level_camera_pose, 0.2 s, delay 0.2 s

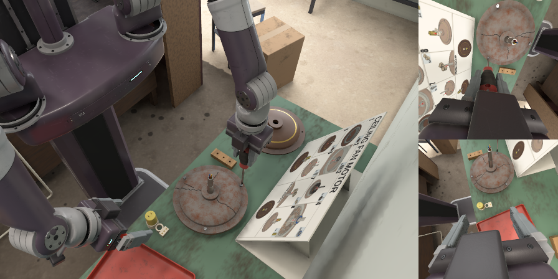R -174 658 275, 39 82 42, 73 0 -68, 94. L 88 659 445, 0 100 0, -78 0 63, 33. Base. Camera 865, 0 80 60, 100 0 0
R457665319539582542573500432094 L522665361500600500422500563033 B500500500

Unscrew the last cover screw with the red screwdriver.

L521665362500600500471500596023
